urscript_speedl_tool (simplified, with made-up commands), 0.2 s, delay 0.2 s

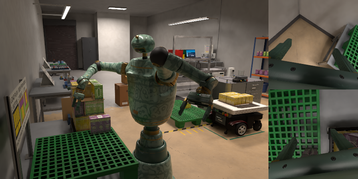R -464 478 1498, -29 94 -18, -53 0 85, 90. L 270 323 885, -52 66 -55, -73 0 69, 110. Base. Camera 838, 0 22 98, 100 0 0

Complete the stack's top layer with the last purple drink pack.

right: speedl(in_tool([0.000, 0.000, 0.000, 0.00, 0.00, 0.00]), a=5)
right: rq_move(46)
left: speedl(in_tool([0.000, 0.000, 0.000, 0.00, 0.00, 0.00]), a=5)
left: rq_move(0)
set_base([-0.098, 0.156, -0.23])
